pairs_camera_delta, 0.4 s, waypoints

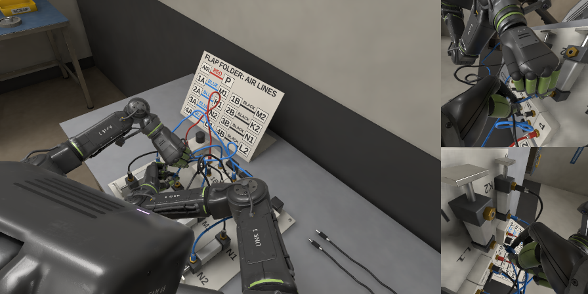R -154 96 914, 67 -7 74, -63 -57 52, 2, tips 14 35 124, 17 57 126, 6 45 62, -10 44 56, -22 42 51. L -113 53 897, 49 40 77, -43 -66 62, 0, tips 15 -40 125, 17 -52 126, 6 -45 63, -10 -43 55, -22 -42 51. Base. Camera 826, 6 -70 -71

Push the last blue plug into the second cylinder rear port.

R: position x=+2 y=+1 z=+4 rotation rx=-0.6 ry=-0.8 rz=+0.1 grip=-2 thumb thumb_x=+5 thumb_y=+26 thumb_z=-11 index index_x=+5 index_y=-26 index_z=-12 middle middle_x=+0 middle_y=+0 middle_z=+0 ring ring_x=+0 ring_y=+0 ring_z=+0 little little_x=+0 little_y=+0 little_z=+0 | L: position x=-6 y=-8 z=-14 rotation rx=+0.8 ry=+1.6 rz=-0.4 thumb thumb_x=+4 thumb_y=-35 thumb_z=-18 index index_x=+7 index_y=+33 index_z=-18 middle middle_x=+0 middle_y=+0 middle_z=+0 ring ring_x=+0 ring_y=+0 ring_z=+0 little little_x=+0 little_y=+0 little_z=+0 | base forward=+0 left=+0 turn_left=+0.0
